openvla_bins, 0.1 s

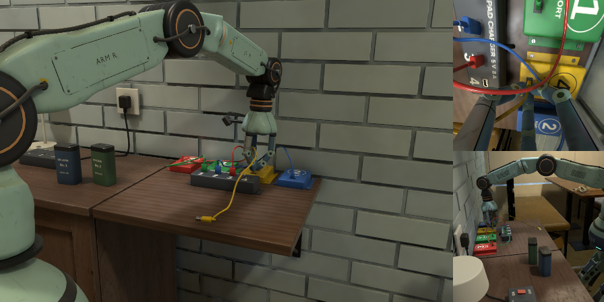R 80 39 1063, -6 98 21, 71 -10 70, 0, tips 0 -11 147, 6 6 146, -3 1 145. Base. Camera 1159, 1 -97 -26

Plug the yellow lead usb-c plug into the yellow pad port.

128 128 128 128 128 128 0 128 128 128 128 128 128 128 128 128 128 128 128
